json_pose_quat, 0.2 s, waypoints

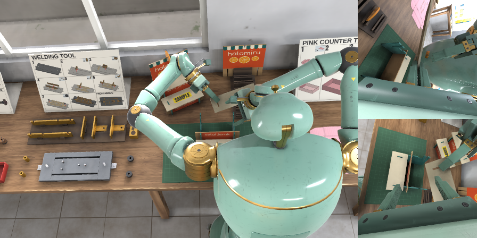R 347 114 237, 16 51 -84, 89 29 35, 82. L 421 176 225, -54 -66 -52, -59 -14 79, 4. Base. Camera -429 197 1507, 51 9 -86, 1 -100 -10
{"right": {"position": [0.347, 0.114, 0.237], "rotation": [0.077, -0.531, -0.800, -0.268], "gripper": 0.082}, "left": {"position": [0.421, 0.176, 0.225], "rotation": [0.483, 0.753, -0.441, -0.073], "gripper": 0.004}, "base": [0.000, 0.000, 0.000]}

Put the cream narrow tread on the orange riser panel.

{"right": {"position": [0.364, 0.105, 0.265], "rotation": [0.074, -0.493, -0.822, -0.275]}, "left": {"position": [0.400, 0.189, 0.230], "rotation": [0.527, 0.747, -0.390, -0.109], "gripper": 0.000}}
